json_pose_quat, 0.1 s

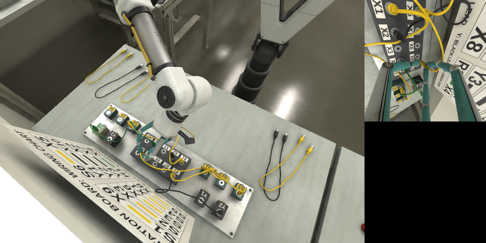R 671 -252 98, 50 -36 -79, 64 -46 62, 16, tips 0 -22 199, 8 6 200, -9 8 201. Base. Camera 772 -46 688, -40 -22 -89, -45 89 -2
{"arm": {"position": [0.671, -0.252, 0.098], "rotation": [0.290, 0.842, 0.431, 0.147], "gripper": 0.016, "thumb": [0.000, -0.022, 0.199], "index": [0.008, 0.006, 0.200], "middle": [-0.009, 0.008, 0.201]}, "base": [0.000, 0.000, 0.000]}

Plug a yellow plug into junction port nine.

{"arm": {"position": [0.670, -0.250, 0.097], "rotation": [0.286, 0.867, 0.373, 0.168], "gripper": 0.001, "thumb": [0.000, -0.021, 0.199], "index": [0.002, 0.007, 0.199], "middle": [-0.003, 0.006, 0.199]}}
